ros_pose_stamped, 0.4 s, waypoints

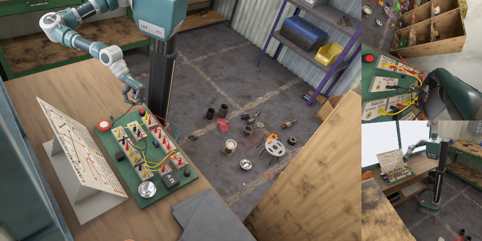R 432 128 974, 54 25 -80, -42 91 1, 0, tips 18 35 106, 19 56 107, 7 45 63, -10 43 56, -22 42 51. Base. Camera 1112 546 1791, -64 -19 -74, -43 89 14
pose: {position: {x: 0.4324, y: 0.1285, z: 0.9739}, orientation: {x: -0.204, y: 0.927, z: 0.070, w: 0.305}}
gripper: {position: 0.0002}
thumb: {thumb_x: 0.0182, thumb_y: 0.0352, thumb_z: 0.1057}
index: {index_x: 0.0186, index_y: 0.0556, index_z: 0.1075}
middle: {middle_x: 0.0066, middle_y: 0.0453, middle_z: 0.0626}
ring: {ring_x: -0.0099, ring_y: 0.0430, ring_z: 0.0557}
little: {little_x: -0.0216, little_y: 0.0416, little_z: 0.0508}
base: {forward: 0.0000, left: 0.0000, turn_left: 0.000}

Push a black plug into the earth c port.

pose: {position: {x: 0.4328, y: 0.1254, z: 0.9531}, orientation: {x: -0.227, y: 0.892, z: 0.103, w: 0.377}}
gripper: {position: 0.0004}
thumb: {thumb_x: 0.0194, thumb_y: 0.0429, thumb_z: 0.1018}
index: {index_x: 0.0199, index_y: 0.0485, index_z: 0.1041}
middle: {middle_x: 0.0066, middle_y: 0.0454, middle_z: 0.0627}
ring: {ring_x: -0.0100, ring_y: 0.0433, ring_z: 0.0555}
little: {little_x: -0.0209, little_y: 0.0407, little_z: 0.0515}
